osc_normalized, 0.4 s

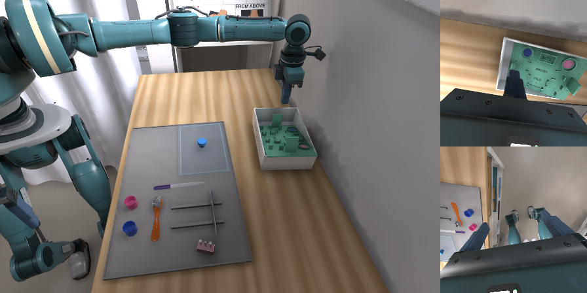R 413 54 177, 0 0 -100, 0 -100 0, 110. L 267 783 123, 4 2 -100, 90 -43 3, 0. Base. Camera 737 307 565, -62 33 -72, 46 89 1

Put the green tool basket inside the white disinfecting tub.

[0.000, 0.000, 0.000, 0.000, 0.000, 0.000, -1.00, -0.026, -0.016, -0.066, -0.083, -0.122, 0.001, 0.75, 0.000, 0.000, 0.000]
